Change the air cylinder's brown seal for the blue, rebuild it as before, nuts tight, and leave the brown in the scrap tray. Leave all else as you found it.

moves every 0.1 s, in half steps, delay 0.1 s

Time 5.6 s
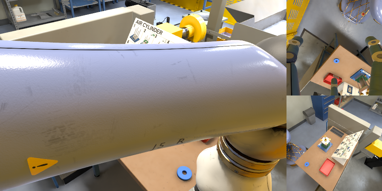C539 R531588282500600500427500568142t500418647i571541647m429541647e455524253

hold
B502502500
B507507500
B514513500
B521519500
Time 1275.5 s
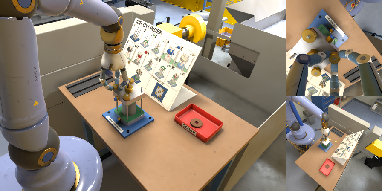C539 R478621406500600500418500557021t500482646i516509646m484510646e445526339

R502498500500568500500
R500498500500588500500t500510495i485493492m513491493
R500498500500594500500t500511495i483492491m514490492
R500498500500594500500t500513494i481491490m516489491
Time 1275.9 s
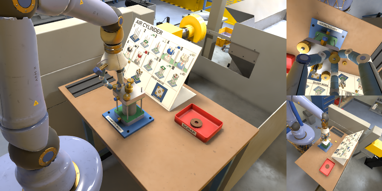C539 R478621406500600500465500594021t500481646i517509646m485510646e445526340

R500498500500588500500t500513493i481491489m516489490
R500498500500558500500
R500498500500522500500i481492490
Rt500515493i480490489m518488489
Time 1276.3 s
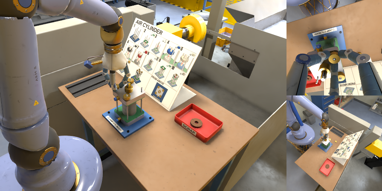C539 R478621406500600499508501600021t500481645i516509646m485509645e445526340

Rt500517491i477489486m520487487
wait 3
R502496500
Rm521486486
hold
hold
Rt500511495i486493493m513491493
Rt500502499i497499499m502498499
Rt500499500i501500500m499500500
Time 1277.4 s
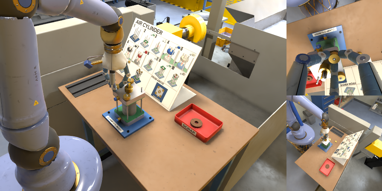C539 R478621406500600499508501600022t500481646i517509646m484509646e445526340

Rt500499500i501501500m499501500
R500498500t500499499i501501499m499501499
Rt500498499i501501499m498501499
Rt500497500i502502500m497502500
Ri502501500
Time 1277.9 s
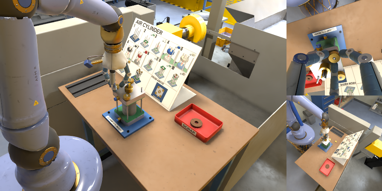C539 R478621406500600500508500600028t500477645i519511646m482511645e445526340

R500500500500486500500i502502501m497501501
R500500500500450500500t500499501m497501501
R500500500500420500500t500498501i502501501
R500500500500408500500
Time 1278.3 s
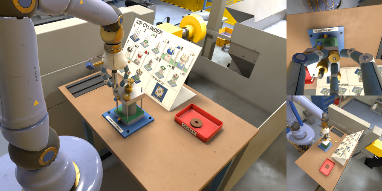C539 R478621406501600500474500597033t500475646i521512647m479512646e445526340

R502500500500406500500i501501500
R502500500500410500500
R500500500500426500500
R498500500500460500500
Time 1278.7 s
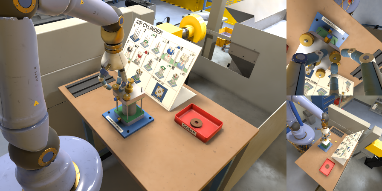C539 R478621406500600500420500560035t500474647i522513647m478512646e445526340

hold
hold
hold
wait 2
R500502498
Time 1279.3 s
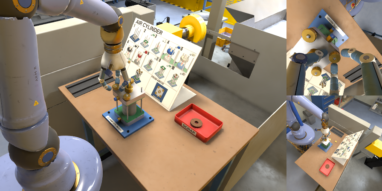C539 R478621406500600500418500557035t500474647i522513647m478512646e445526339

hold
hold
Rt500502500i498499500m501500500
Rt500505500i496497500m504498500
Rt500505500i496497500
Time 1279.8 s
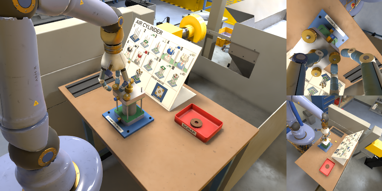C539 R478622406500600500418500557032t500477647i521512647m479512646e445526339

Rt500504500i496497500m504498500
Rt500507497i491495496m508495496
Rt500516492i479488488m520489489
R502498500500502500500t500513494i482490490m516491491
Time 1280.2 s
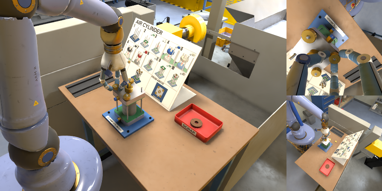C539 R478622406500600500418500557021t500482645i517509646m484509645e445526339

R502498502500530500500t500511495i484491491m514492493
R500498502500568500500i483491490m514492492
R500498502500588500500t500513494i480491489m516490491
R500498500500594500500t500515493i478490487m518489489
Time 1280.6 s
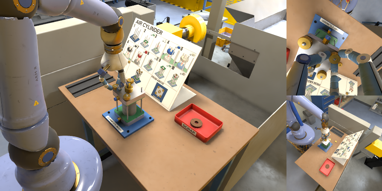C539 R478622406500600500448500586020t500482645i517508646m485509645e445526340

R502498500500594500500t500516492i476489486m520489488
R502498500500588500500i477489486m519489488
R502498500500558500500t500515492
R502498502502522500500i478490487m518490489
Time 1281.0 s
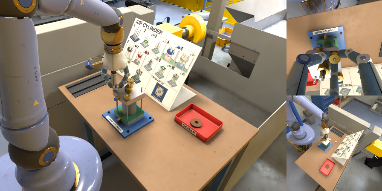C539 R478622406500600499506501600020t500483645i517508646m485509645e445526340

hold
hold
R500500500500500500500
hold
hold
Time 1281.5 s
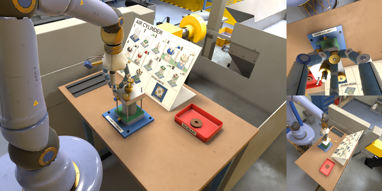C539 R478622406500600500509500600020t500483645i517508646m485509645e445526340

hold
Rt500510495i483493492m513492493
Rt500503499i495498498m504498498
Rt500499500i501500500m499500500
Rt500499500i501501500m499501500
Rt500499500i501501500m499501500
Rt500498500i501501500m498501500
Rt500497500i503502500m497502500
Rm498501500
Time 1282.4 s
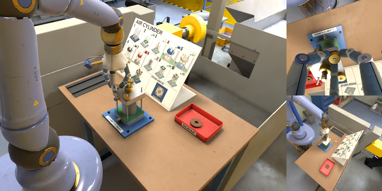C539 R478622406500600500508500600026t500479646i520510646m482510645e445526340

Rt500498500m498501500
Rt500498500i501501500m498501501
R500500500500490500500t500497501i500501500m498501501
R500498500500458500500i500501500m498501501
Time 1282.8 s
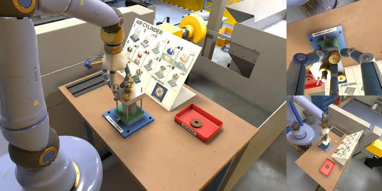C539 R478622406500600500507500600032t500476646i522512646m480512646e445526340

R500496500500424500500i500501500
R502498500500408500500
R502500500500406500500m499501500
R500498500500408500500
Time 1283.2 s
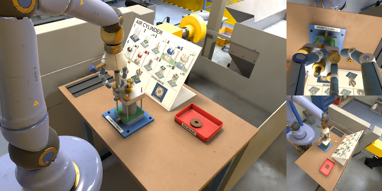C539 R478622406500600500452500588035t500474647i522513646m478512646e445526340

R498498500500420500500
R500500500500454500500
R500500500500486500500
hold
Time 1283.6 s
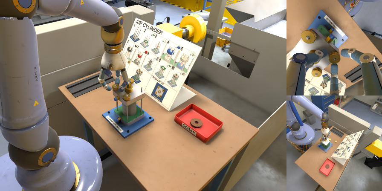C539 R478621406500600500418500557035t500474647i522513646m478513646e445526340

hold
Rt500504500i497499500m502498500
Rt500505500i496498500m504498500
Rt500505500i496498500m504498500
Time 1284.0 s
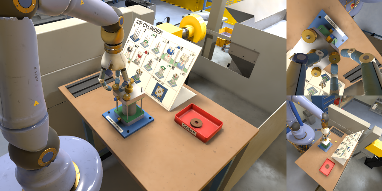C539 R478621406500600500418500557031t500478647i520512647m479512646e445526340

Rt500503500i496498500m504498500
Rt500505498i494496498m506497498
Rt500514493i483490491m516490491
R500500500500508500500t500515493i482489490m517490490
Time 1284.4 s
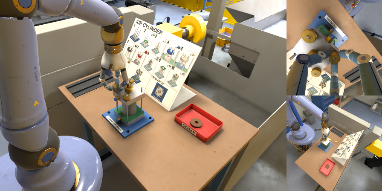C539 R478621406500600500418500557022t500481646i517510646m484510646e445526340

R500498500500542498500t500513494i484491491m514492492
R500498500500576498500t500512495i485491492m513492493
R500498502500590500500i484491491
R500498502500594500500t500514493i482489489m515490491
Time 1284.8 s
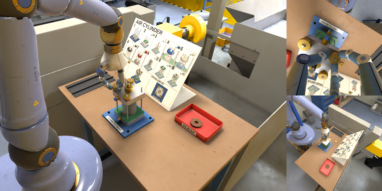C539 R478622406500600500453501589021t500482646i516509646m485509645e445526340

R500498500500592500500t500516492i481489488m517490490
R500498500502580500500
R500498500502546500500i482489489
R500498500500516500500m516490491
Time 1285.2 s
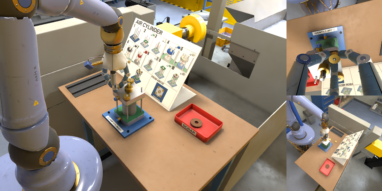C539 R478622406500600500507500600020t500482646i516509646m485509645e445526339

Rt500513494i485491491m513492493
Rt500510495i488493493m510494495
Ri488493494
Rt500510496m509494495
Rt500505498i494496497m505497498
Rt500501500i499500500m501500500
Rt500499500i501501500m499501500
Rt500499500i501501500m499501500
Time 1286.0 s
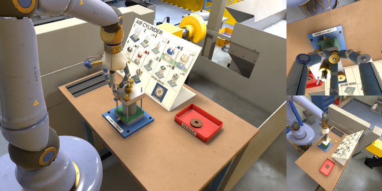C539 R478621406500600500508500600025t500479647i518511646m483510646e445526340

Rt500498499i502501499m498501499
Rt500497500i503501500m497501500
Rt500497500i503501500m497501500
Rt500497500i502501500m498502500
Ri502501500m498502500
Rt500498500m498502501
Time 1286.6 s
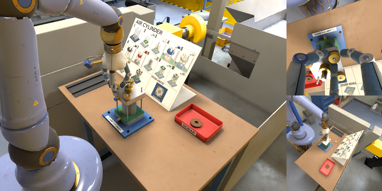C539 R478621406500600500508500600032t500475646i521512646m480512645e445526340

R500500500500476500500i501501501m498501501
R500500500500438500500
R500500498500414500500
R500500498500406500500
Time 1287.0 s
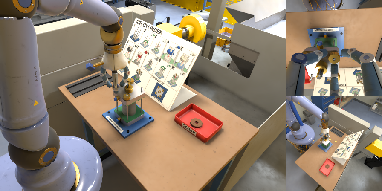C539 R478621406500600500469500595035t500474646i522513647m478513646e445526339

R500498500500406500500
R500498502500410500500
R500500500500436500500
R500500500500472500500
